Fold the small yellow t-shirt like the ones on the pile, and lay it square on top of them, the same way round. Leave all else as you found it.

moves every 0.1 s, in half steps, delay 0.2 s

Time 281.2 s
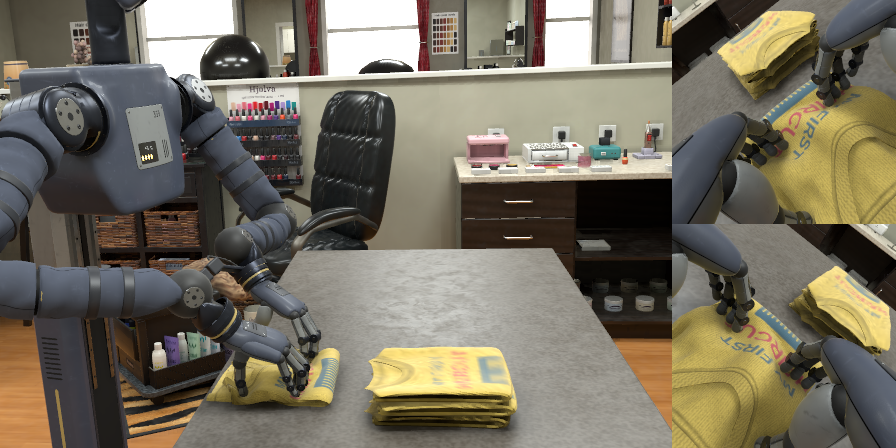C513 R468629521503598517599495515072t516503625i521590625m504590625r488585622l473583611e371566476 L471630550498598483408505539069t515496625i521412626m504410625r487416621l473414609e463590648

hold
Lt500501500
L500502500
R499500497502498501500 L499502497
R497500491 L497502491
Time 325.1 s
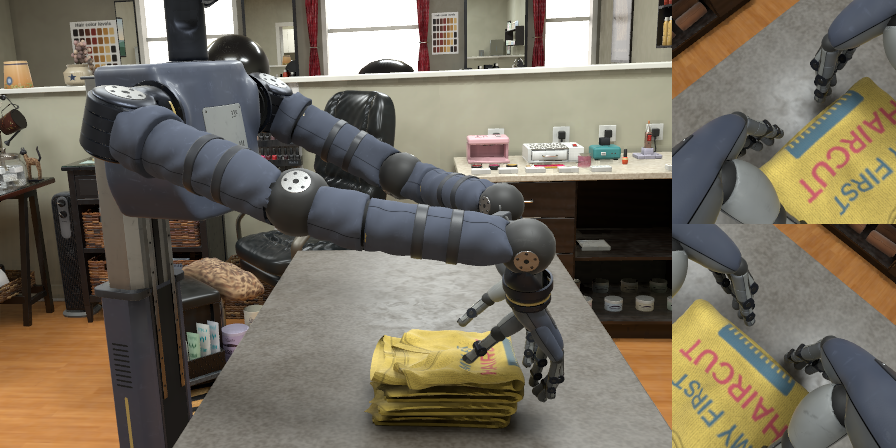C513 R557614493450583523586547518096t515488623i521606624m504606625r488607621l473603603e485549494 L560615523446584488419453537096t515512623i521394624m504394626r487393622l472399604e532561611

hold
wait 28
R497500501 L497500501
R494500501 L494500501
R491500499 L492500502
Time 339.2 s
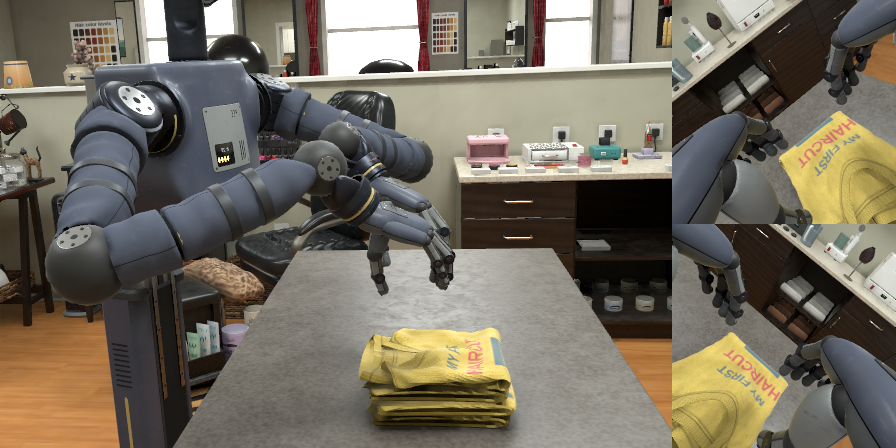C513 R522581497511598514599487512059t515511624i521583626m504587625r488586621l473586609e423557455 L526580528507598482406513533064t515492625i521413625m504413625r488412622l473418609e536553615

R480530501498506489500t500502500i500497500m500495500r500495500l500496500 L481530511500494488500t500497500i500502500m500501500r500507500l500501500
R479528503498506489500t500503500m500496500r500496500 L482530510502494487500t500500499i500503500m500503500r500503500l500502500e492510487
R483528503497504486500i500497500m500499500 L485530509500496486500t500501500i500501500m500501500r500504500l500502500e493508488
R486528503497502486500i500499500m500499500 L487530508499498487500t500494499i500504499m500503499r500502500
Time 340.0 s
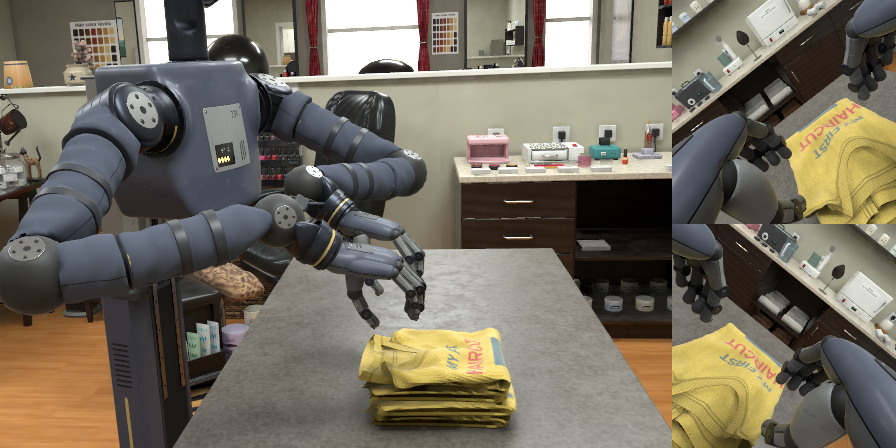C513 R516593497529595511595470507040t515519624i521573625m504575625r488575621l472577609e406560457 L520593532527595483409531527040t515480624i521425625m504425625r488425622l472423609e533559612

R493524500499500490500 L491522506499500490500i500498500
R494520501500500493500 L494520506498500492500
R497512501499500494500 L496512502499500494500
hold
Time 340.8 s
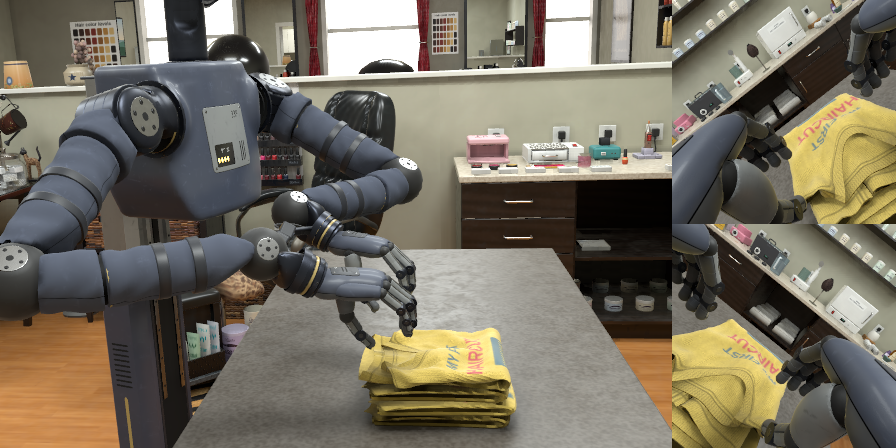C513 R514599497539592510592461507040t515519624i521574626m504575625r488575621l472577609e399563460 L518599533535592482412539527040t515481624i521426625m504426625r488425622l472423609e530563610

R501520496500500493500 L505520503500500493500e498500499
R501522496498500492500 L505520503500500493500e498500499
R501524496498500492500 L506522502498500492500e497504498
R502524497498500492500 L504526501498500492500
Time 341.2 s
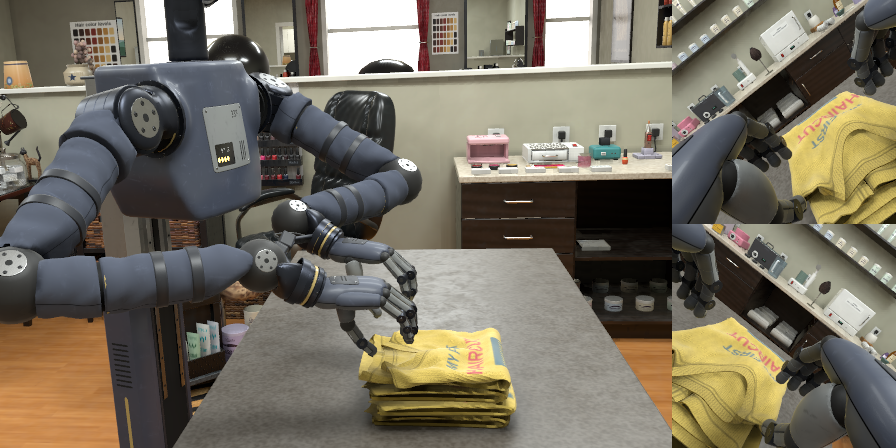C513 R514602496542590510590457507040t515519624i521574626m504575625r488575621l472577609e398564461 L519602533539590482414543527040t515481624i521426625m504426625r488425622l472423609e530564611

R505524496498500492500 L506524502500500493500
R505524496498500492500 L505522503500500493500
R502522497500500493500 L505522503500500493500
R501518498500500493500 L504518501499500494500
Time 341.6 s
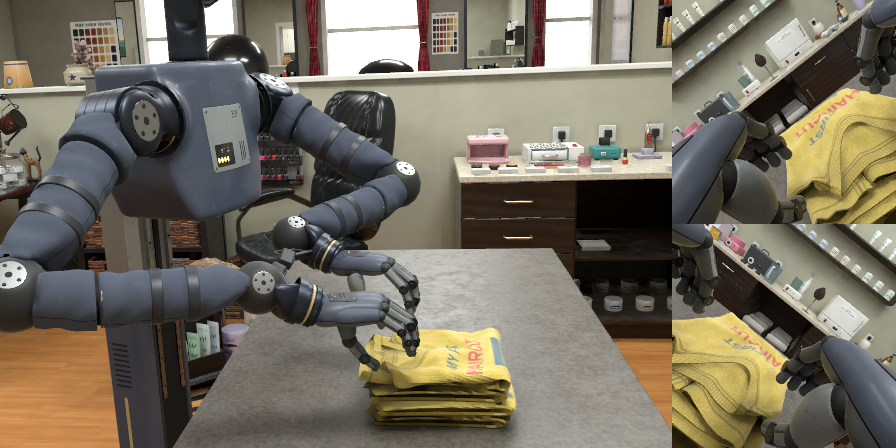C513 R515606496547588509588453508040t515519624i521574626m504575625r488575621l472577609e396568464 L520606533544588481416547527040t515481624i521426625m504426625r488425622l472423609e529565610

R501510498
L500502500499500497500
hold
hold
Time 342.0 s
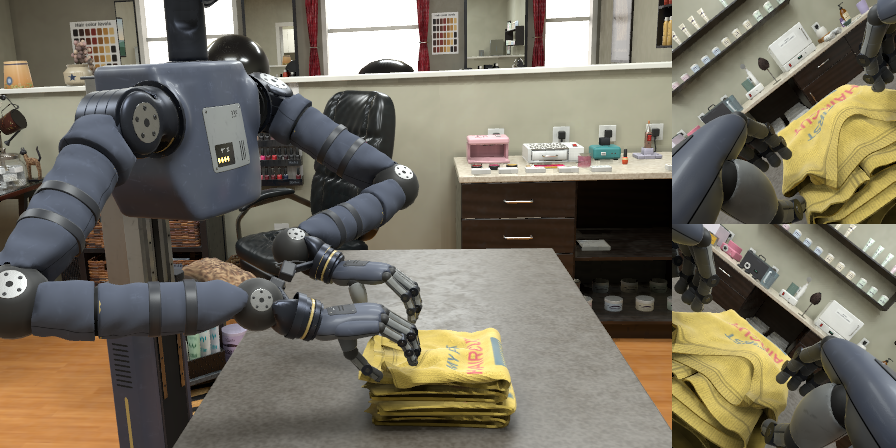C513 R516610495551586509585448508040t515519624i521574626m504575625r488575621l472577609e394571466 L521609534547586481418551526040t515481624i521426625m504426625r488425622l472423609e528566611

hold
hold
hold
R502500501
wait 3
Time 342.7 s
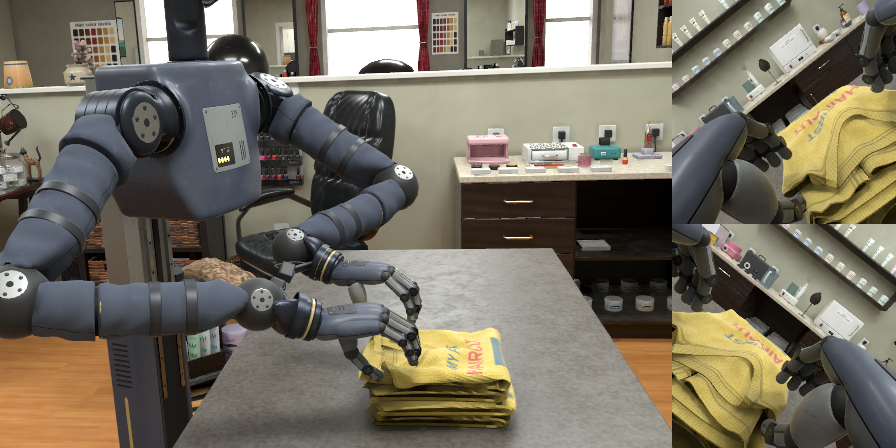C513 R516610495551586509585449508040t515519624i521574626m504575625r488575621l472577609e394571467 L521609534548586481418552526040t515481624i521426625m504426625r488425622l472423609e528566610

R501502503 L504500501
R502506504 L507502500
R505506503 L510502499
R506502502 L510502499
R506500502 L511500498
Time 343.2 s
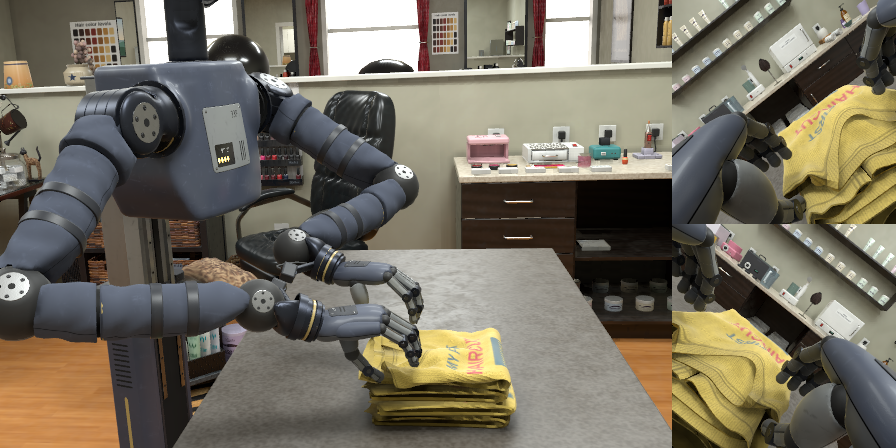C513 R516611496551586509585449508040t515519624i521574626m504575625r488575621l472577609e395572467 L522610534548586481418551526040t515481624i521426625m504426625r488425622l472423609e528566611

R508500503 L511500498
R507500500 L510500499
R508500498 L507500500
L506500499
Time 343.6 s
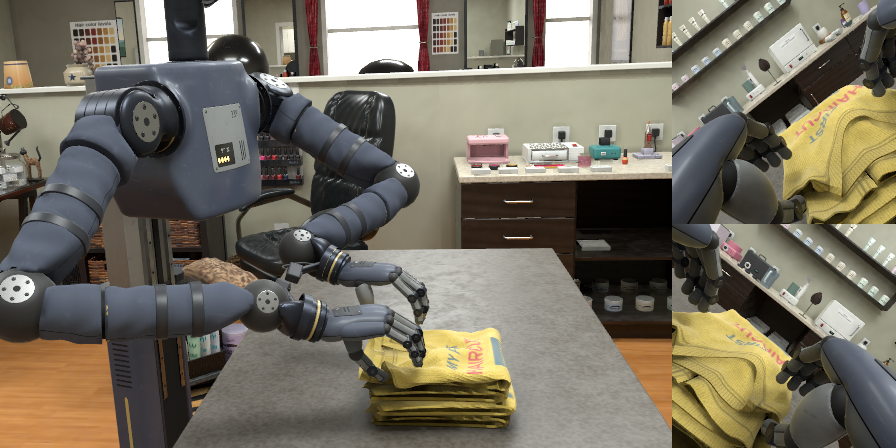C513 R518611496551586509585449508040t515519624i521574626m504575625r488575621l472577609e396573467 L524610533548586481418551526040t515481624i521426625m504426625r488425622l472423609e529566612

hold
hold
hold
Rt500505500i500495500m500495500r500495500l500495500 Lt500495500i500505500m500505500r500506500l500505500
hold
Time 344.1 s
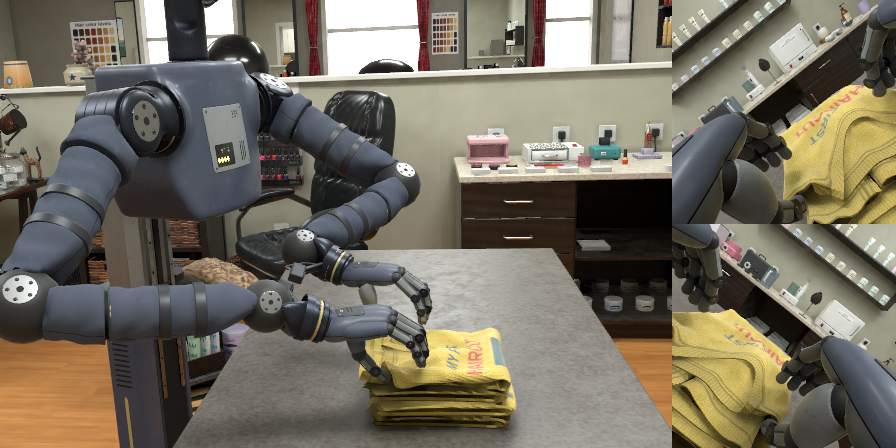C513 R519611496551586509585449508040t515519624i521574626m504575625r488575621l472577609e397573467 L525610533548586481418552526040t515481624i521426625m504426625r488425622l472423609e529566612

Rt500505500i500494500m500495500r500495500l500495500 Li500505500m500505500r500506500l500505500
Rt500504500i500494500m500495500r500495500l500495500 Lt500496500i500505500m500505500r500506500l500505500
Rt499504500i500494500m500495500r500495500l500495500 Li500505500m500505500r500506500l500505500
Rt499504500i500494500m500495500r500495500l500495500 Lt500496500i500505500m500505500r500506500l500505500
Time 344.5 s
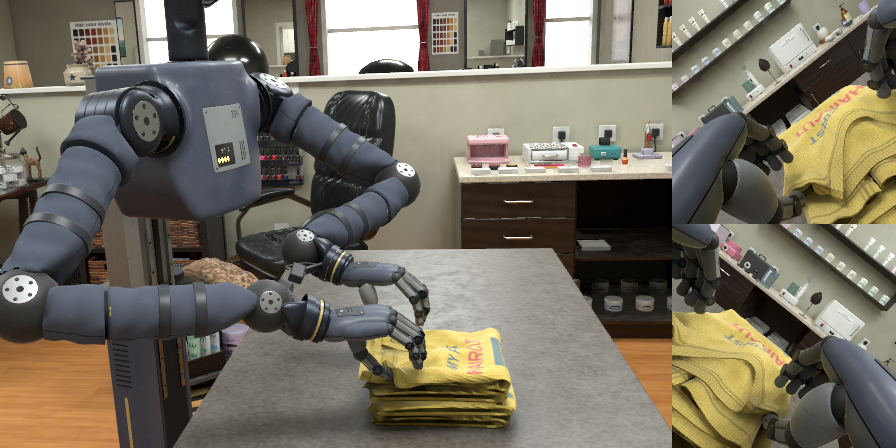C513 R519611496551586509585449508029t516525624i521568626m504569625r488569621l472571609e397573467 L525610533548586481418552526030t515476624i521431625m504432625r488432622l472429609e529566612

Rt500505500i500494500m500495500r500495500l500495500 Lt500496500i500505500m500505500r500506500l500505500
Rt500505500i500494500m500495500r500495500l500495500 Lt500496500i500505500m500505500r500506500l500505500
Rt500505500i500494500m500495500r500495500l500495500 Lt500496500i500505500m500505500r500506500l500505500
Rt500505500i500494500m500495500r500495500l500495500 Lt500496500i500505500m500505500r500506500l500505500
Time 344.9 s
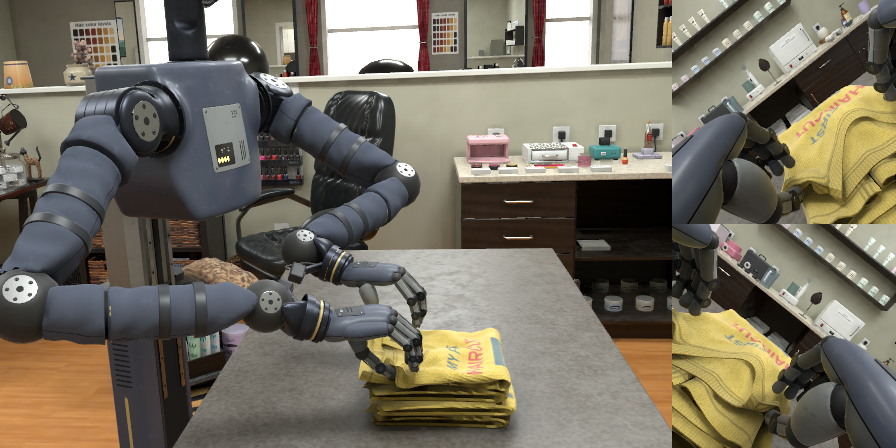C513 R519611496551586509585449508018t515529624i521561626m504563625r488563622l472565609e397573467 L525610533548586481418552526020t515472624i521437625m504437625r488439622l472434609e529566612

Rt500505500i500494500m500494500r500495500l500494500 Lt500496500i500505500m500505500r500506500l500505500
Rt500505500i500493499m500494500r500495500l500494500 Lt500496500i500505500m500505500r500506499l500505500
Rt500505500i500493499m500494500r500495500l501494500 Lt500495500i500506500m500505500r500506499l500505500
Rt500506500m500494500r500495500l501494500 Lt499495500i500506500m500505500r500505500l501505500
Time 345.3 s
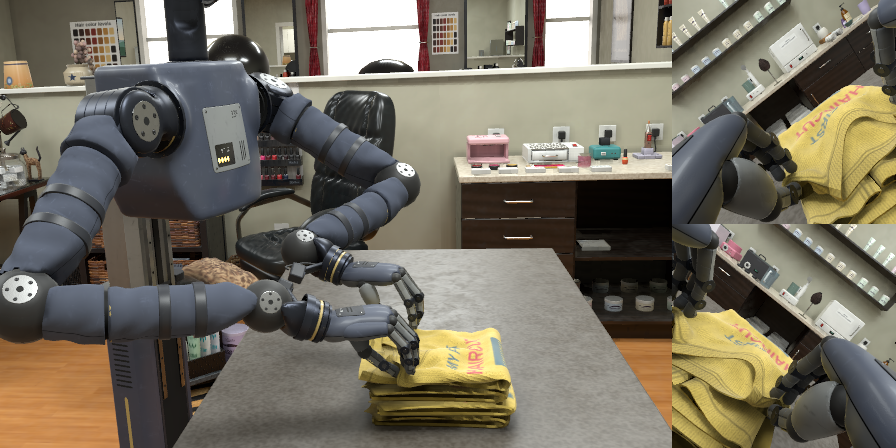C513 R519611496551586509585449508004t515536625i521553626m504555626r488556622l472557609e397573467 L525610533548586481418552526007t516467624i521444626m504445625r488447622l472442609e529566612

Rt500507500m500494500r500495500l500495500 Lt499495500i500506499m500505500l501505500
Rm500499499r500495500 Lt500495500i500505498m500505500l500505500
Rt502511497i499494498m500498498 Lt500493500
Rt502516495i499492497m501496498 Lt500492499l500502500
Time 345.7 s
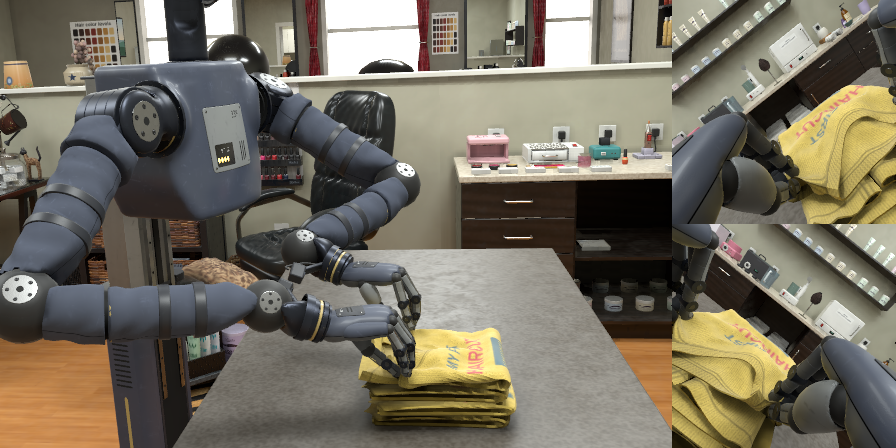C513 R519611496551586509585449508000t514537626i521550625m504549626r488550622l472550610e397573467 L525610533548586481418552526000t515463625i521449626m504451626r488453622l473448609e529566612

Rt502516494m501495498 Lt501493498m500502499
Lt502489496i499508498m501503498
Ri499492497 Lt502486495i498509497m501504498
Ri499492497
hold
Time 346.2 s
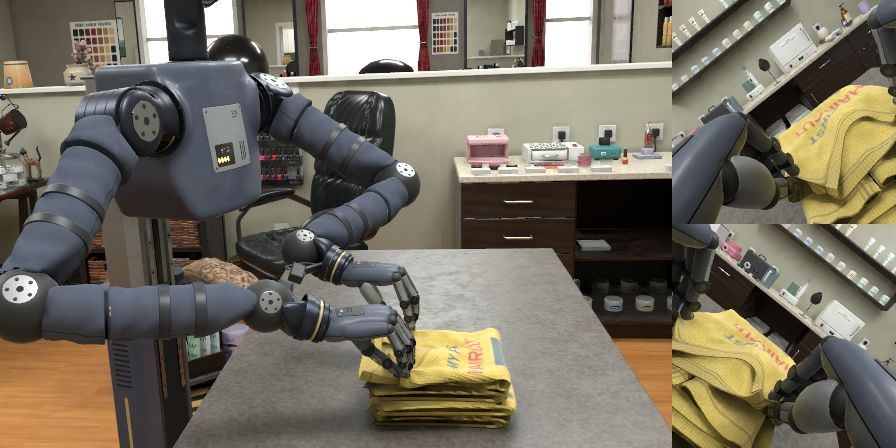C513 R519611496551586509585449508000t514538626i521549625m504550626r488547622l472549609e397573467 L525610533548586481418552526000t514462625i522448626m504453626r488453622l472451609e529566612

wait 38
R500496500t502518494i498491496m500495498 L500496500t503485495i500511496
R500492500t503522492i498489495m500494497 L499492502t503481493i499513495m500503498e504492498
R500490500t503523492 L500490500t503480492e505490496
R498490499 L498490499
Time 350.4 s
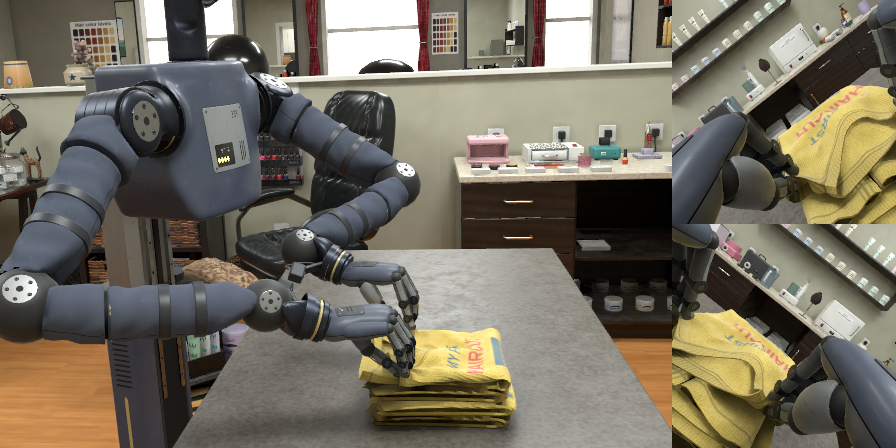C513 R519611496551586509585449508000t514538626i522549625m504550626r488547622l472549609e397573467 L525610533548586481418551526000t514460625i521448626m504455625r488453622l472451609e529565612

R498490499i498488495 L498490499
R498490499 L496488499i499514495
R496490499 L496488499
R493490500 L493490500
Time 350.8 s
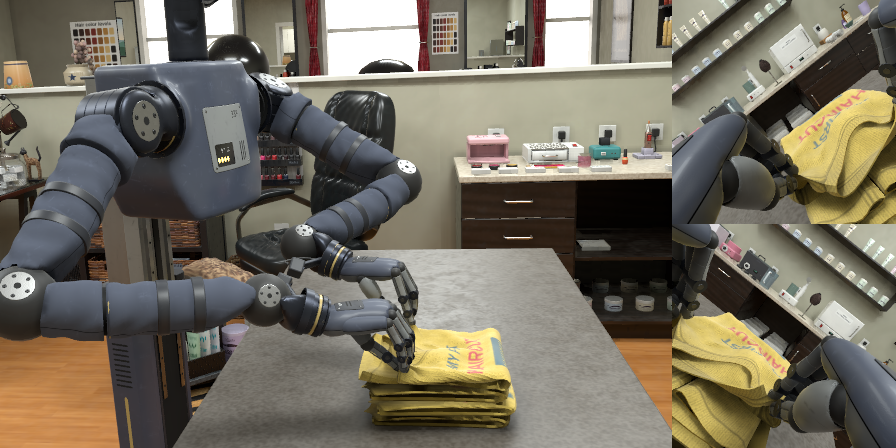C513 R518609495551586509585449508000t514540625i522550625m503550626r488547622l472549609e397572466 L525607533548586481418551526000t513459625i521447626m504455625r488453622l472451609e530564611

R491490499 L489492498
R489492498 L485492497
R489494498 L487494498
R489496498 L487496498
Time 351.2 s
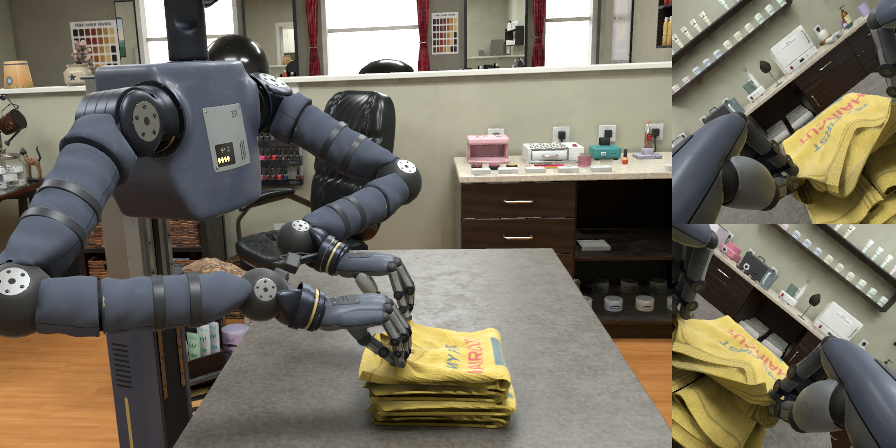C513 R517607495551586509585449508000t514539625i523550625m503550626r488547622l472549609e396570465 L523605533548586480418552526000t514459625i521447626m504455625r488453622l472451609e530564611

R489498498 L488498500
R491502499 L488500500
R491504499 L488504500
R491504499 L489506498
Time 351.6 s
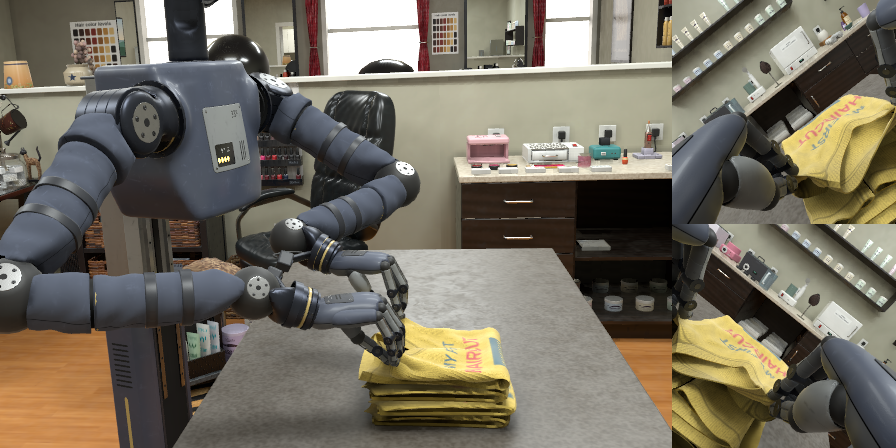C513 R515606495551586509585449508000t514539625i523550625m503550626r488547622l472549609e394569465 L520605532548586481418552526000t514459625i521447626m504455625r488453622l472451609e529565609

R492506502 L489506498
R492506502 L491506499
R493506500 L491506499
R493506500 L493506500
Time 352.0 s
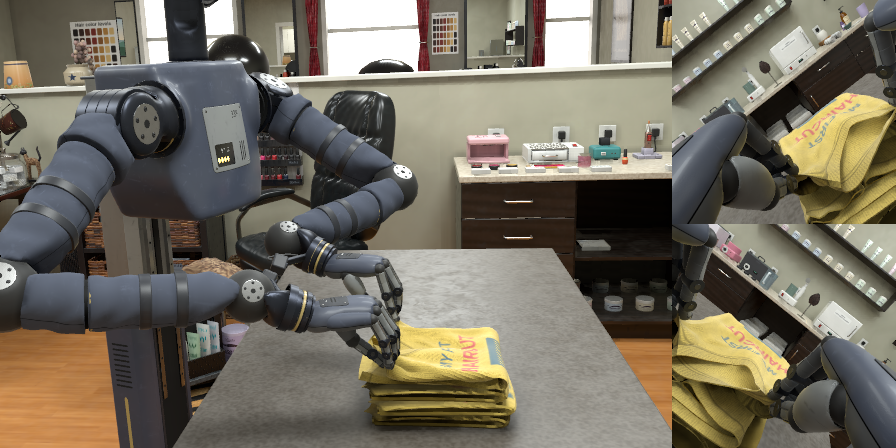C513 R513607495551586509585449508000t514539625i523550625m503550626r488547622l472549609e392568465 L518606532548586481418551526000t514459625i521447626m504455625r488453622l472451609e528566608

R496506499 L494504501
hold
hold
hold
